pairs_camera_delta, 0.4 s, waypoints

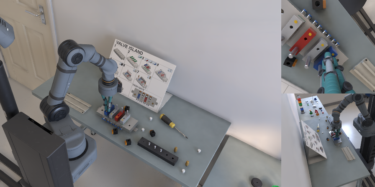R -180 81 1562, -8 71 70, -58 53 -62, 7. Base. Camera 2087, 7 -72 -69

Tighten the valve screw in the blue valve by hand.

rotation rx=-3.4 ry=+30.1 rz=+28.9 grip=-7 | base forward=+0 left=+0 turn_left=+0.0
